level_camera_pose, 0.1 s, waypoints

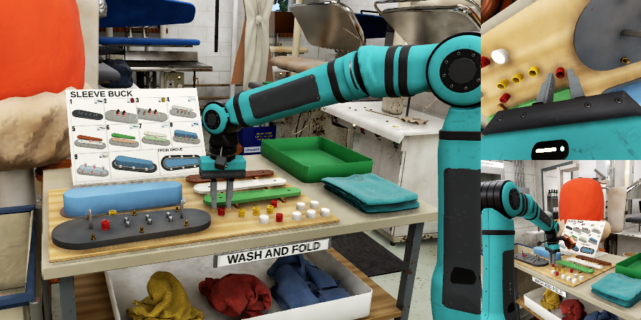R -31 447 1102, 0 100 0, -98 0 -20, 26. Base. Camera 490, 1 29 96, 100 -4 0
R492612526500600500402500480026 B500500500

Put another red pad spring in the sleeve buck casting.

R492615526 B501500499
